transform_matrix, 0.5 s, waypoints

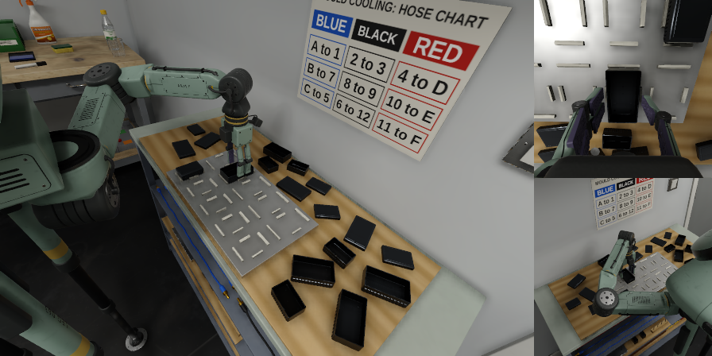R 613 49 915, 0 0 -100, -1 100 0, 61. Base. Camera 280 -469 1392, 51 57 -65, 78 -62 7
matrix: -1.000 -0.010 0.004 0.613 -0.010 1.000 -0.001 0.049 -0.004 -0.002 -1.000 0.915; gripper: 0.061
base: 0.000 0.000 0.000

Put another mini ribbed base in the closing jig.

matrix: -0.856 -0.517 0.003 0.653 -0.517 0.856 0.000 0.045 -0.002 -0.002 -1.000 0.936
